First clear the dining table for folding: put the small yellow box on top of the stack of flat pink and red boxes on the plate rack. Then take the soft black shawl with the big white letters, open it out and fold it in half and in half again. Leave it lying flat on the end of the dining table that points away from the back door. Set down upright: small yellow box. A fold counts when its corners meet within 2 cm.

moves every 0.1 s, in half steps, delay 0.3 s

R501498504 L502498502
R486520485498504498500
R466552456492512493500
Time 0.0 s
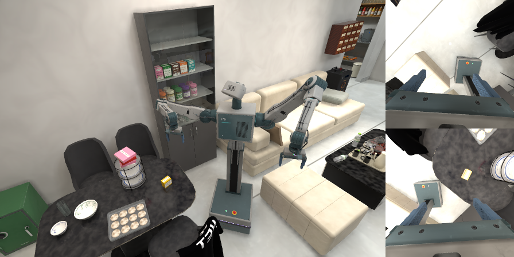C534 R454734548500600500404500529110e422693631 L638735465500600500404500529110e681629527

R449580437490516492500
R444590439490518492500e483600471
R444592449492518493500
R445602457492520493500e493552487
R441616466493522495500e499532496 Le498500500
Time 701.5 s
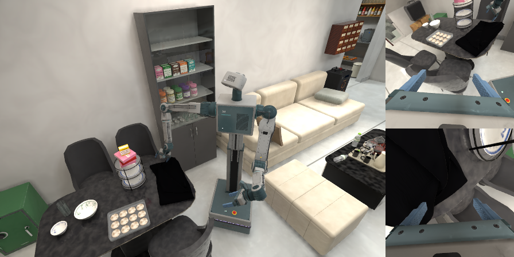C534 R398837616450585517414450500110e430711651 L536775440421556524546529584110e607774507

hold
hold
R518486469497498497460
R534478439494496493460
R547470414492494492460
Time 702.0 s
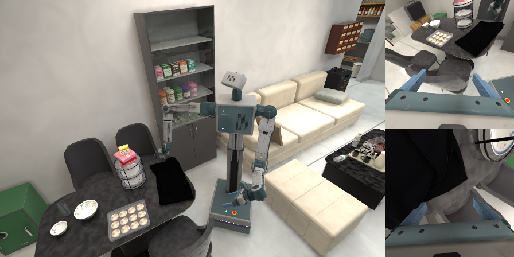C534 R394841622449584517414450487110e434715656 L536775440421556524546529584110e607774507

R552468411494494491500
R554466412494492491469
R558464418496492491500
R560462419496490491500
R560460421498490490500
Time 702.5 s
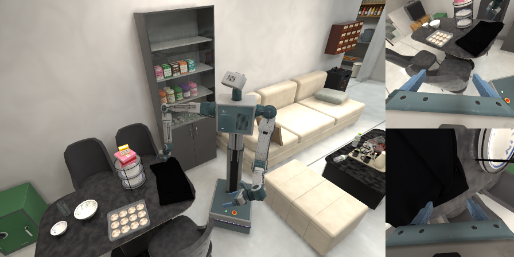C534 R400837610452587513412454487070e430712651 L536775440421556524546529584110e607774507

R559458422500488490500
R552460419500486492500
R538468414502484491500
R521482409506482490500
R503508409508484488500
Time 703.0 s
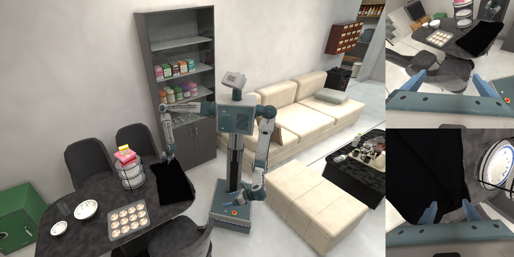C534 R413829592458590508410460481060e427710645 L536775440421556524546529584110e607775508

R493530411509484486500
R489548412509486484500
R489554412508486482500
R487554413508488480500
R485550413508488480500
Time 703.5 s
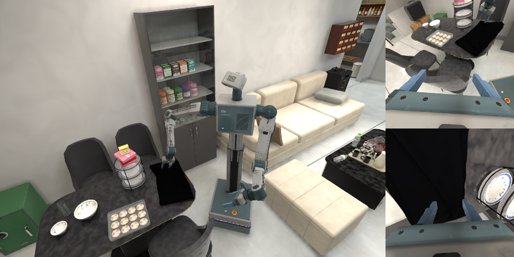C534 R417828572464593508410468469060e438736649 L536775440421556524546529584110e607775508

R483544412508490480500
R481538412507490478500
R482530408507490478500
R485524411507490478500
R492514436505494485500
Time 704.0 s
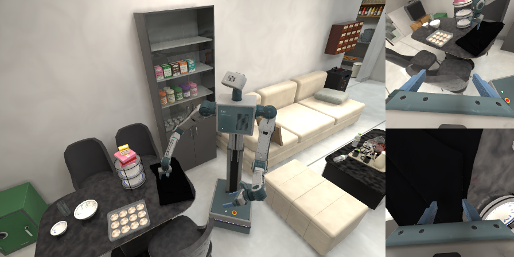C534 R413839553478597512410485458060e452767631 L536775440421556524546529584110e607774508

R499504469
hold
R503494503
hold
R500496502500500500500
